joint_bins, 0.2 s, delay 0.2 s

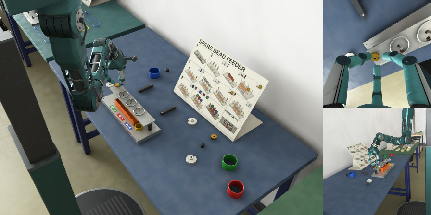R joints -48 0 110 -12 -73 -163, 339 253 115, 0 0 -100, -87 -50 0, 28, tips 0 -23 152, 19 11 151, -19 11 152. Torso joints 812. Base. Camera -163 -868 1078, 40 61 -69, 82 -57 -1

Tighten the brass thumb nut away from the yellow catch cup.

128 127 126 128 130 128 81 128 128 128 128 128 128 128 128 128 128 128 128 128
